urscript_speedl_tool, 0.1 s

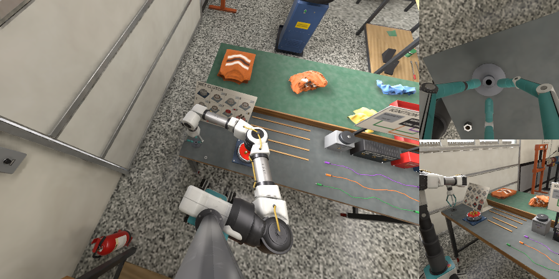R -101 1060 421, 0 100 0, 90 0 43, 34, tips 0 -24 199, 20 11 199, -20 11 199. Base. Camera 1119, 0 93 37, 100 0 0

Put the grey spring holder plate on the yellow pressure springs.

speedl(in_tool([0.001, -0.005, 0.084, 0.00, 0.00, 0.00]), a=5)
rq_move(198)
set_thumb([0.000, 0.000, 0.000])
set_index([0.000, 0.000, 0.000])
set_middle([0.000, 0.000, 0.000])
set_base([0.000, 0.000, 0.00])
